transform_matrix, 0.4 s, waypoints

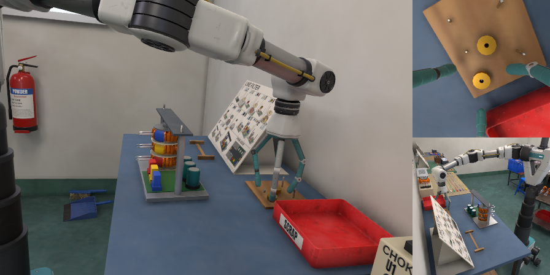R 644 -427 41, 0 0 -100, 26 -96 0, 80, tips 0 -47 199, 40 24 199, -40 23 199. Base. Camera 97 -971 373, 50 82 -27, 86 -50 9
matrix: 0.965 0.263 -0.004 0.644 0.263 -0.965 0.003 -0.427 -0.003 -0.004 -1.000 0.041; gripper: 0.080; thumb: 0.000 -0.047 0.199; index: 0.040 0.024 0.199; middle: -0.040 0.023 0.199
base: 0.000 0.000 0.000

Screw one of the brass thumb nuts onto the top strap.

matrix: 0.965 0.262 0.002 0.644 0.262 -0.965 0.000 -0.427 0.002 0.001 -1.000 0.038; gripper: 0.078; thumb: 0.000 -0.044 0.199; index: 0.038 0.022 0.199; middle: -0.037 0.022 0.199
